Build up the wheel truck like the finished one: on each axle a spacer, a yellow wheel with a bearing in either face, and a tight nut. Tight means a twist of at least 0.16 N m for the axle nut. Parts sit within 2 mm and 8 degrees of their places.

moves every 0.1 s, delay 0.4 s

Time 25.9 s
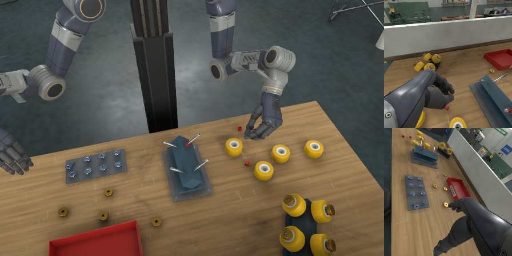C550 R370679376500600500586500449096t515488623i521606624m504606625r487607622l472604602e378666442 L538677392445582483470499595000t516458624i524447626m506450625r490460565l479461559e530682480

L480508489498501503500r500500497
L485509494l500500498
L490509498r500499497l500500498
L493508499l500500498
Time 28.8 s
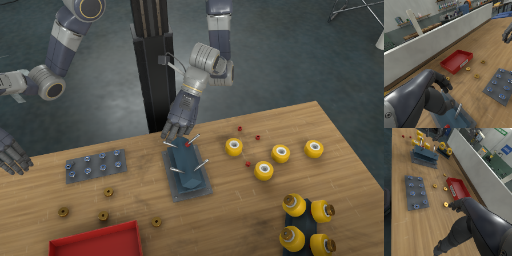C550 R370679376500600500586500449096t515488623i521606624m504606625r487607622l472604602e378666442 L479671392468595499519508598022t515472624i523435625m506435625r490459566l479461560e525679469

L457518510499510490500t500504500i500496500m500496500
L459522510499509491500
L463527509498508492500
L470531508498506495500
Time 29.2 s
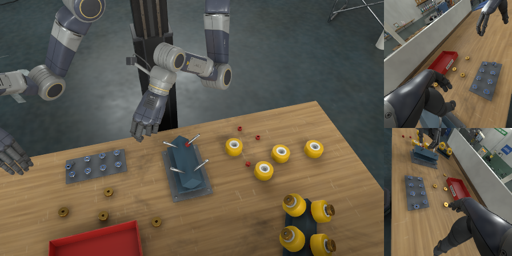C550 R370679376500600500586500449096t515488623i521606624m504606625r487607622l472604602e378666442 L456677396487599500538505592031t515476624i524430625m506430625r490459566l479461560e519676460

L477532507499503498500
L483532506500501499500
L489530504
L494526503
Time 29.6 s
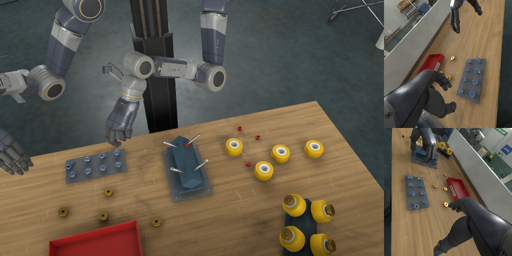C550 R370679376500600500586500449096t515488623i521606624m504606625r487607622l472604602e378666442 L440688400500600500550501587036t515479624i524427625m507427625r490459566l479461560e513674458

L497521503
L499514503
L500509503
hold
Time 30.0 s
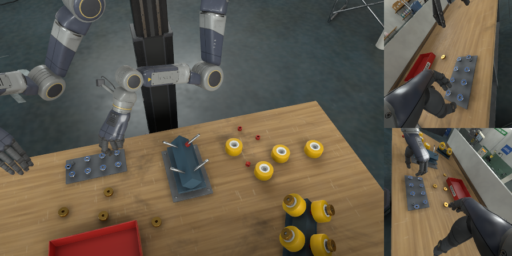C550 R370679376500600500586500449096t515488623i521606624m504606625r487607622l472604602e378666442 L434702401501600500551500586037t515479624i524427625m507427625r490459566l479461560e512675461

L501501501
hold
hold
L501502502
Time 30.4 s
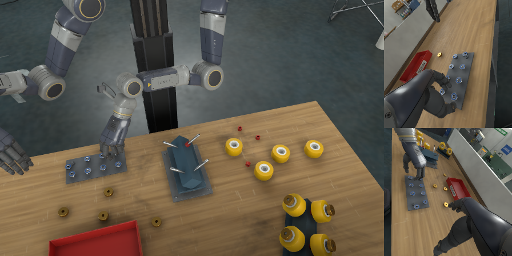C550 R370679376500600500586500449096t515488623i521606624m504606625r487607622l472604602e378666442 L434707402501600500551500586037t515479624i524427625m507427625r490459566l479461560e513676462

L500505503499500501500
L500506503
L501506503e503500500
L500506502
L500505501500501501500
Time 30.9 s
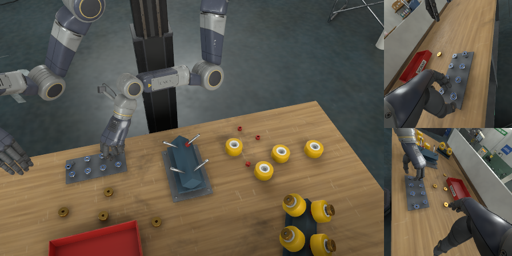C550 R370679376500600500586500449096t515488623i521606624m504606625r487607622l472604602e378666442 L434708402500600500550500586037t515479624i524427625m507427625r490459566l479461560e513676463

L500503502
hold
hold
hold
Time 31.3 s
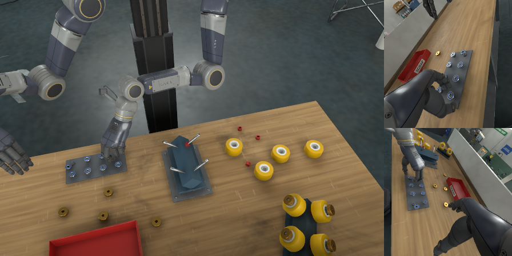C550 R370679376500600500586500449096t515488623i521606624m504606625r487607622l472604602e378666442 L433711403499600499551501586037t515479624i524427625m507427625r490459566l479461560e514677464

L501500501t501497500i500501500m500501500
Lt501492499i500503499m500503499r500500499l500500498
Lt500494500i500505500m500505500r500501500l500500499
L501500502l500500501
Lt500498501m500504501r500500501l500500501
L501499501t500497500i500504500m500504500
Lt500496500i500505500m500505500
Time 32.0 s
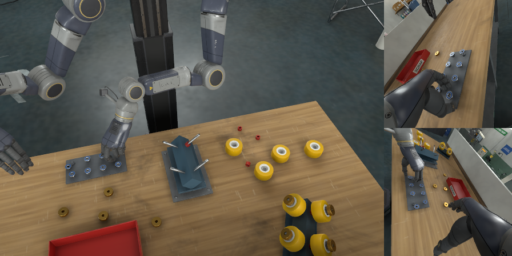C550 R370679376500600500586500449096t515488623i521606624m504606625r487607622l472604602e378666442 L433711403499600499551501586030t515474624i523429625m506429625r490459565l479461559e514677464

Lt500495500m500505500
Li500505500m500505500
Lt500501500i500505500m499500500
Li500505500m500499500
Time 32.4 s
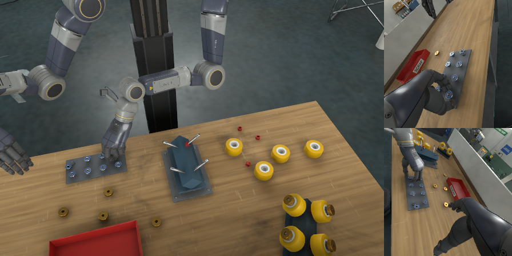C550 R370679376500600500586500449096t515488623i521606624m504606625r487607622l472604602e378666442 L433712403499600499551501586023t515471625i524433625m506434625r490460566l479461560e514677464

Lt500494498i500501499m500503498
Lt501487497i499501499m500505498r500500497l500500498
Lt501491498i500500499m500504499
Li499502499r500500497l501500497
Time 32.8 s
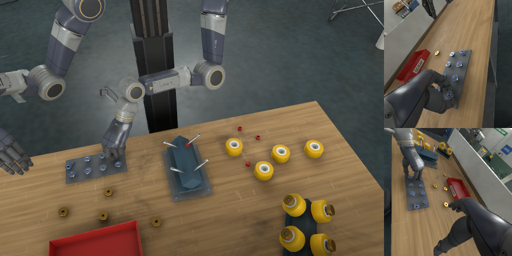C550 R370679376500600500586500449096t515488623i521606624m504606625r487607622l472604602e378666442 L433711403499600499551501586018t515470625i524439626m506437626r490460566l479461560e514677464

Lt500492498i499503499m500505499r500500497
Li499504499r500500497l501499497
L501497501m500505498r500500497
L501494501r500500497l500500498
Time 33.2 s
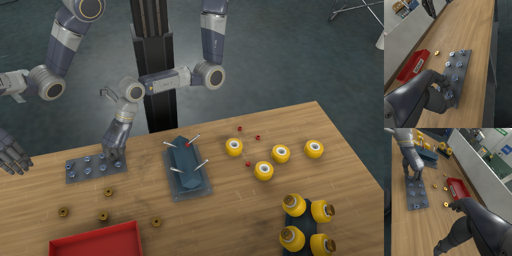C550 R370679376500600500586500449096t515488623i521606624m504606625r487607622l472604602e378666442 L434711403499600499551501586015t515468624i524438625m506437626r490460563l479461558e514677464

L501492501l500500498
L500492501i500503499r500499498l500500498
L501489501
L502485501
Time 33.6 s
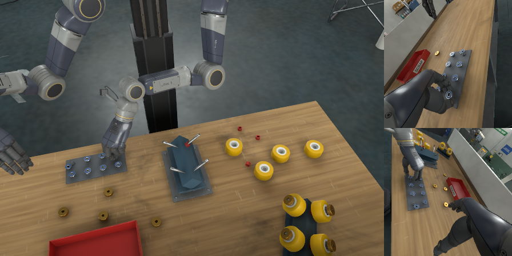C550 R370679376500600500586500449096t515488623i521606624m504606625r487607622l472604602e378666442 L434711403499600499551501586015t515468624i523438625m506437626r490460560l479460555e514677464

L505480500r499499498l500499499
L509476500500499500500
L513474500500498500500
L516473499500498500500
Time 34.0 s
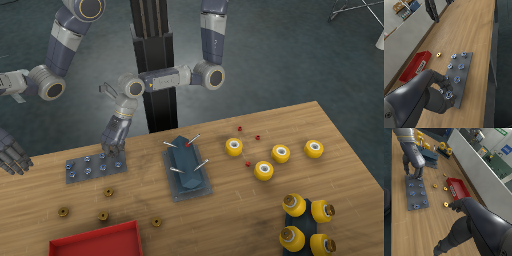C550 R370679376500600500586500449096t515488623i521606624m504606625r487607622l472604602e378666442 L434706403499600499551501586015t515468624i524439625m507437625r491459558l479460553e514676463

L522472499500497500500
L528472498500496500500
L533476496500496500500t501491498m499506498r500499499l500499499
L536480493500496500500t501490497
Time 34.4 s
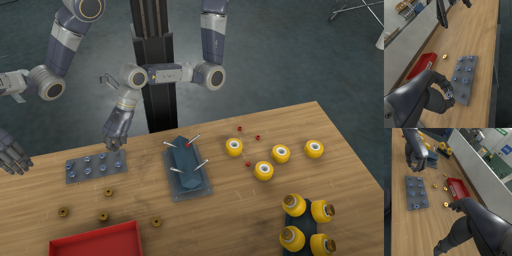C550 R370679376500600500586500449096t515488623i521606624m504606625r487607622l472604602e378666442 L439695402499600499549502587015t515468624i524439625m507437625r490458557l479459552e515676461

L538482494500496500500t501489497i499504499m500507497
L539484495500496499500t501488497
L539487495500496499500i499505499m500507497r500499500
L539489495500496500500
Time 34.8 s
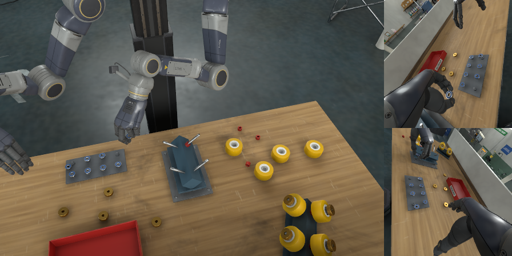C550 R370679376500600500586500449096t515488623i521606624m504606625r487607622l472604602e378666442 L453684400498600498544502590015t515468624i524439625m506438625r490458556l478458551e518676462

L539491494500496500500
L538492494500496500500
L540494494500496500500t500492498i499503499m500505498
L542496494500496500500
